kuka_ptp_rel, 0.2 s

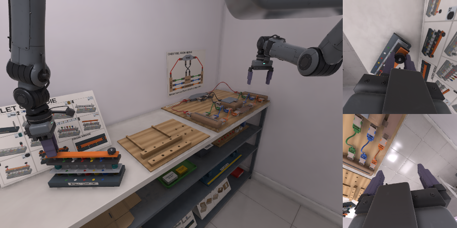R joints 29 -3 -4 74 -4 -104 9, 590 -188 258, 0 0 -100, 0 -100 0, 94. L joints -27 94 -62 78 -1 16 -150, 60 716 133, 0 0 -100, 88 48 0, 29. Torso joints 788. Base. Camera -407 239 490, 91 8 -40, 8 -100 -2

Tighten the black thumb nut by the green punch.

L: PTP_REL {A1 -0.28, A2 0.02, A3 0.26, A4 0.04, A5 0.06, A6 0.02, A7 -4.49}
L: GRIP(18.9)
